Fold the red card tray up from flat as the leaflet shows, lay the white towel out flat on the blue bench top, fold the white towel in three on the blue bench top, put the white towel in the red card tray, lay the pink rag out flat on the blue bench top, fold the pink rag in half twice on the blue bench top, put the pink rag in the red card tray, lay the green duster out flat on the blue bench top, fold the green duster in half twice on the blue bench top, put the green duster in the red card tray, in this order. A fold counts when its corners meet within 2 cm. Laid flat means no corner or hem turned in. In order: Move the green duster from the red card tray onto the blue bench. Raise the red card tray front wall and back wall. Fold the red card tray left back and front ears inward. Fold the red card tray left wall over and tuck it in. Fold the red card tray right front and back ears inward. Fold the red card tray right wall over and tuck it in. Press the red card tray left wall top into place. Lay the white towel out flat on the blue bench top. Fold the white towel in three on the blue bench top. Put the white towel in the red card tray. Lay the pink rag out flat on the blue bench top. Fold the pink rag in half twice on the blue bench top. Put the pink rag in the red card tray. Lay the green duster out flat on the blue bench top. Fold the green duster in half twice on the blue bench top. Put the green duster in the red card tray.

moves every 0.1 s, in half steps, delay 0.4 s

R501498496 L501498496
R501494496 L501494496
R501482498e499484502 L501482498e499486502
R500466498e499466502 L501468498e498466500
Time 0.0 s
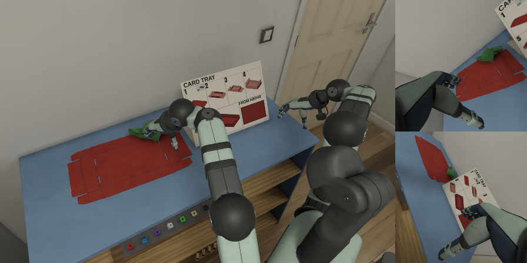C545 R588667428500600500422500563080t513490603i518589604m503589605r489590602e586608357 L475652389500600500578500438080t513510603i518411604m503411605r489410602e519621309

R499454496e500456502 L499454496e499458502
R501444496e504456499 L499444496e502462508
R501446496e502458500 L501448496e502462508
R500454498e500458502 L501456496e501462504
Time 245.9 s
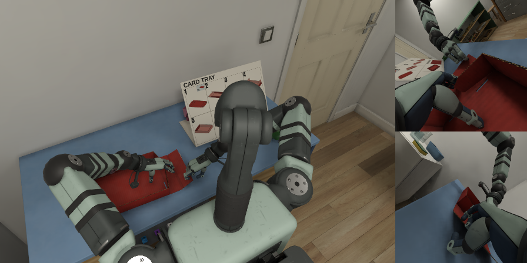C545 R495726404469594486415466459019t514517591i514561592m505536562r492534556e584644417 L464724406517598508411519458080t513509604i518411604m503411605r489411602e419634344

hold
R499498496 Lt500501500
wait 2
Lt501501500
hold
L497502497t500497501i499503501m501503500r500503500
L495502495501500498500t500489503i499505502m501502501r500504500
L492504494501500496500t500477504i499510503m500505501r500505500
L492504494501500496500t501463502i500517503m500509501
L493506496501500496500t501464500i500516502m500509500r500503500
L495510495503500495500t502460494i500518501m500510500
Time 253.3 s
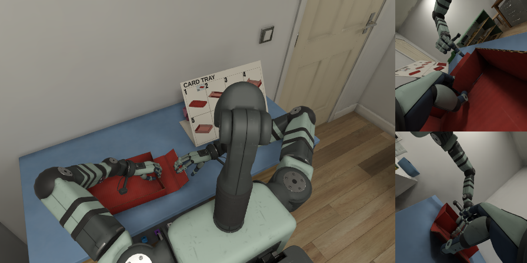C545 R490714403436571471435430470064t513504606i517580607m503581606r490584603e591656416 L457726404529595513414531461005t515463599i517447603m503443604r489435602e413642338

R471498485t500496499 Lt498521502i500502500
R478496487 Lt498521501
R488498493 Lt498521501
Lt498521501
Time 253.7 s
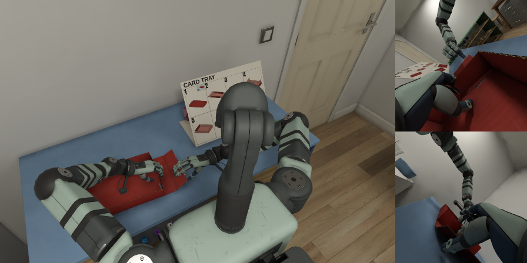C545 R485718401433568469439426472073t513497605i517583606m503583605r490584603e585661418 L457725404529595514413532461030t514478603i517435605m503436605r489436602e413642338

Lt498520501
Lt498520500
hold
Lt497520499
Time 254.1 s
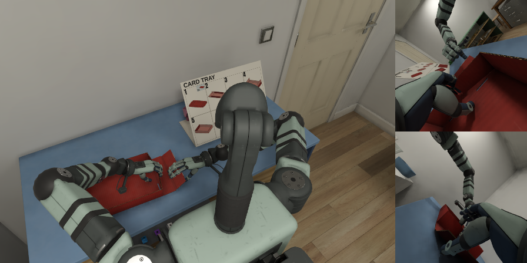C545 R483717399433568470438427472074t513496605i518583606m503583605r490584603e583661418 L457724404529595514413532462034t513483604i517436605m503436605r489436602e413641338

R491498496
R482496492
R477488491
R482478494501502498500
R486470493503502495500
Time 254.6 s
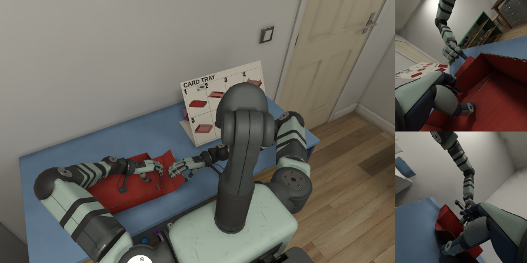C545 R483717399433568470438427472074t513495605i518583606m503583605r490584603e582661419 L457724404529595514413532462035t513484604i517436605m503436605r489436602e413641338

R483468492504500493500
R479470489503500489500
R474470486505500488500 Lt497518500
R471470485505500488500t500501500
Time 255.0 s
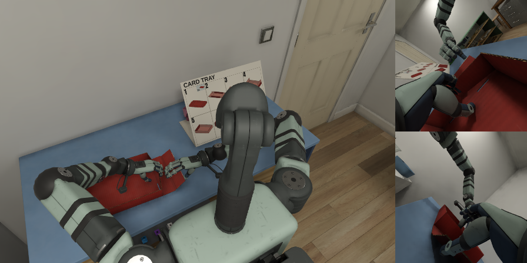C545 R479714398434569470437427472075t513495605i518583606m503583605r490584603e581658419 L457724404529595514413532462036t513485604i517436605m503436605r489436602e413641338

R471472485505500488500e480468501
R476480487506500490500 Lt497517499
R488490493t500503501
hold
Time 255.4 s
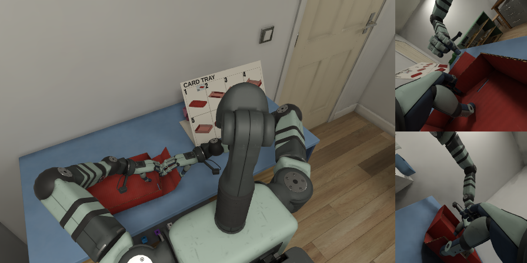C545 R475708396439575473432433469076t513494604i518583606m503583605r490584603e577651420 L457724404529595514413532462036t513485604i517436605m503436605r489436602e413641338

Lt498517500
hold
R491500496500500498500t500503500 Lt498516500
R482498492502500493500 Lt498515500
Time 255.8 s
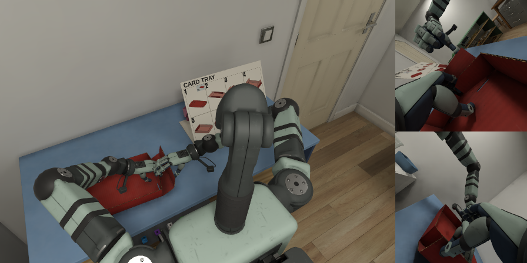C545 R471704394443578475429438467076t512494604i518583606m503583605r490584603e575647420 L457724404529595514413532461035t513484603i517436605m503436605r489436602e413641338

R477496489504500491500t500503500 Lt498514500
R477492489504500493500t500503500
R484494494503500495500 Lt498513500
R493496496501500498500
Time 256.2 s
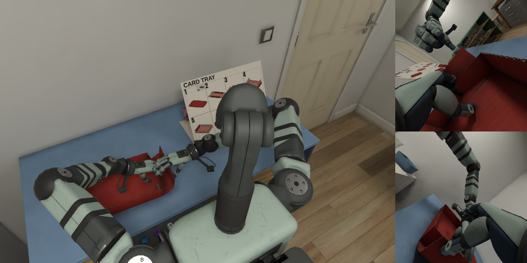C545 R470704394444579475428439467075t512495605i518583606m503583605r490584603e573646420 L457724404529595514413532461036t513485603i517436605m503436605r489436602e413641338

Rt500503501 Lt498512500
hold
Lt498511501
Lt498510501
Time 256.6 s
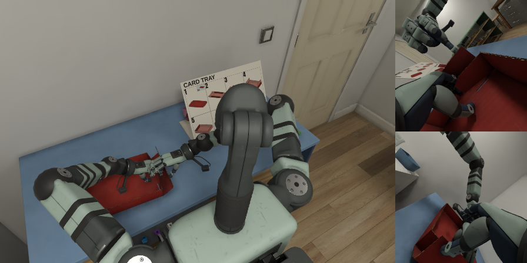C545 R467703392448582477425443466075t513495604i518583606m503583605r490584603e570644420 L457725404529595514413532461035t513484603i517436605m503436605r489436602e413641338

hold
L495512495501500496500t499510501
L492512494504500491500t499510501
Rt500503501 L492512492505500486500
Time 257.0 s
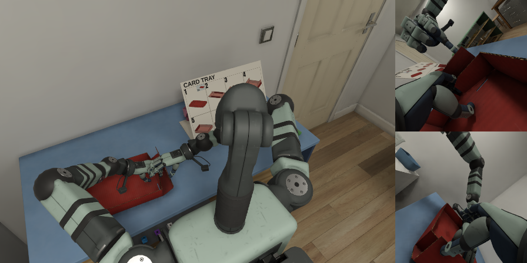C545 R467703392448583477425444466075t513495604i518583606m503583605r490584603e570644420 L457725404529595514414532461035t513484602i517436605m503436605r489436602e413642338

L492512492505500486500
L492512494505500488500t499511502
L492512494505498488500t499512502
L492512494503500487500
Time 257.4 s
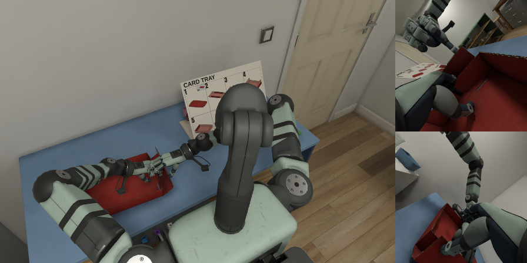C545 R467703392448583477425444466074t513496605i518583606m503583605r490584603e570643420 L456725404533593516415537462033t513482602i517436605m503436605r489436602e411645337

L490514494503500487500t499514502
Lt499515502
Rt501501500 Lt498517503
Lt498519503
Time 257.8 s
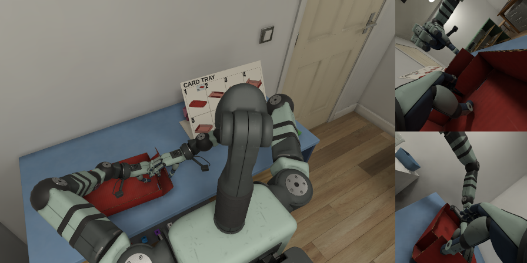C545 R467703392448583477425444466073t512497605i518583606m503583605r490584603e570643420 L455724404542589520419546464031t513479602i517436605m503436605r489436602e409650334

Lt498520502
Lt497521502
Lt497522501
Rt500501500 Lt497523501
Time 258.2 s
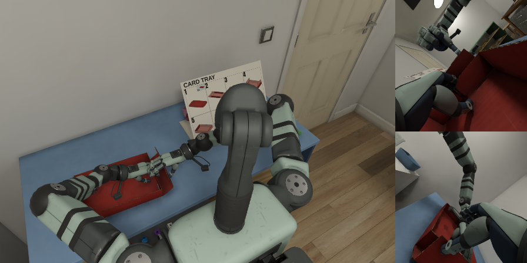C545 R467703392448583477425444466073t513497605i518583606m503583605r490584603e570643420 L455724404546586521421550465029t514478602i517436605m503436605r489436602e408652334

L495516495t497524501
R495500497 L492518494t497525501
R484498494501500496500 L490518492499500502500t496526500
R472496488502502493500t501501500 L489520490t496527500
R469494485504502491500e471490501 L489522490497500503500t496528500
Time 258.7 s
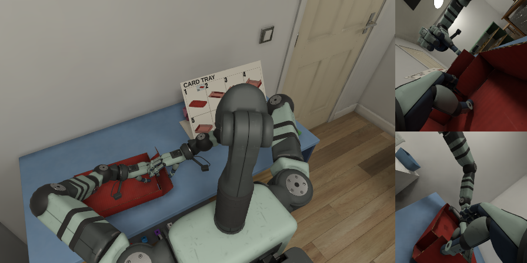C545 R467703392448583477425444466074t512496605i518583606m503583605r490584603e570644420 L455724404546586521421550465030t514478603i517436605m503436605r489436602e408652334

R473496484504500491500 L492522492t497528500
R474498486504500491500 L494522493
R472500486505500488500t501503501 Lt497529499
R469502485505500488500
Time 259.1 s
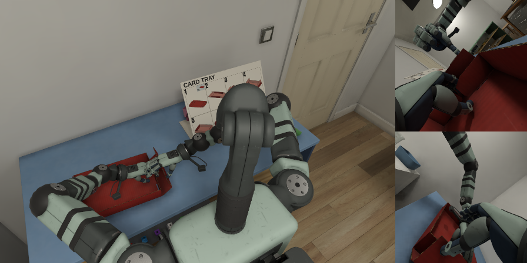C545 R463702390452585479422448465075t513495604i518583606m503583605r490584603e565641420 L454724403545587521420549466030t513479603i517436605m503436605r489436602e408651334

R470504487505500488500
R482502492 Lt498529499
R490500494
Rt501509502 Lt499529499
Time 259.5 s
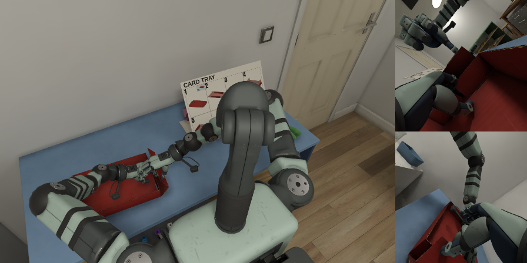C545 R457703388459590482418456463076t512494604i518583606m503583605r490584603e557638419 L453724403544587521420549466031t513480603i517436605m503436605r489436602e408651334

Rt501510502 Lt499527500
R500500500t501512502 Lt500526500
R514502507497500505500t501512502 Lt500524500m500497501
R531504515495500512500t501512502 Lt501522500
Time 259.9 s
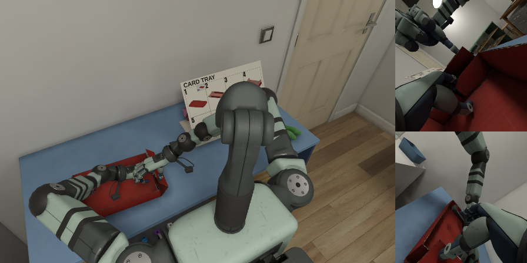C545 R455703387462591484417459463080t513490603i518583606m503583605r490584603e554636418 L453725403545587521420549466029t513479602i517436605m504438605r489436602e408651333

R540504519493500514500 Lt501521500m500497501
R540500519493500514500 Lt501519500m500499500
R537504515495500512500t500501501 Lt502518501m500501500
R534510514495500512500t499499500
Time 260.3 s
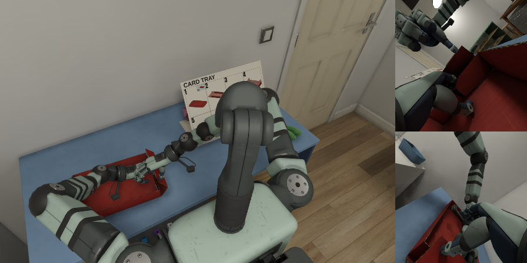C545 R458703388459589482418455464071t513499605i518583606m503583605r490584603e558638419 L453725403545587521420549466030t513479602i517436605m504436606r489436602e408651334

R530516513495500512500t499497500 Lm500501499
R523516511496500509500t499497500
R514510505t499496500
Rt499497499
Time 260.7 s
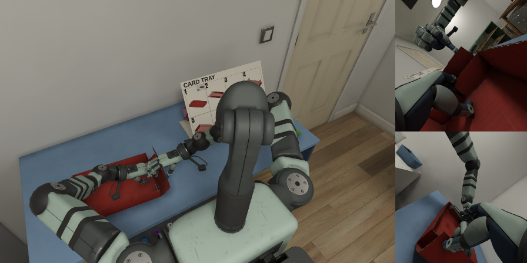C545 R467704392451584478423446466068t513502606i518583606m503583605r490584603e569643420 L453725403544587521420549466030t513479600i517436605m504436606r489436602e408651334

Rt500498499
hold
Rt500499499 L499514494
L501502496
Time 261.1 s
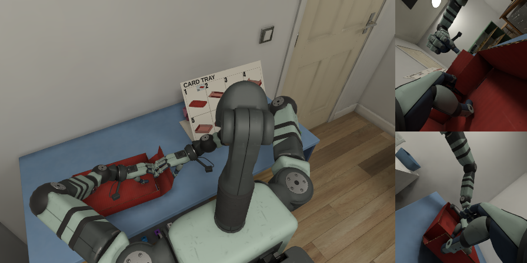C545 R470706394447582477425442467073t512497605i518583606m503583605r490584603e573646420 L453725403544587521420549466030t514479600i517436605m504436605r489436602e408651334

L501486498
L499458496t502515501
L492438492499500502500
L461448483493496512500t498496502e493450471
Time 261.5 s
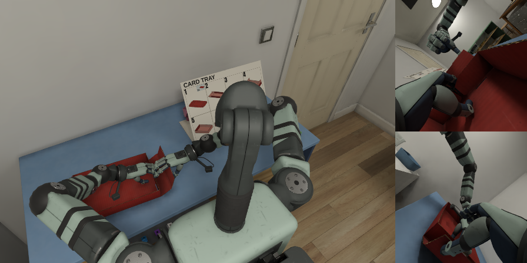C545 R470706394447582477425443467074t512496604i518583606m503583605r490584603e573646420 L453725403544587520420548465033t514482601i517436605m504436605r489436602e408651334

L426472477487492524500t497499502i500497500m500497500r500496500
L407480474485490529500t498492502i500500499m500499500
L404484471485490529500t499497501i500495500m500496500r500495500
Rt500500501 L410504471485492529500
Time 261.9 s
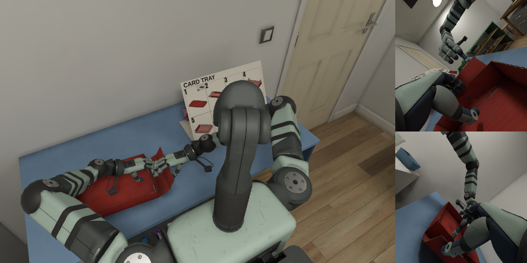C545 R470706394447582477425443467075t512495604i518583606m503583605r490584603e573646420 L449715402540590518418544463047t515496602i517436605m504436605r489436602e407642329

L420524470486492526500t499501500m500496500r500498500
L422532468486492526500i500498500
L424532470487494524500
L450536480493496514500
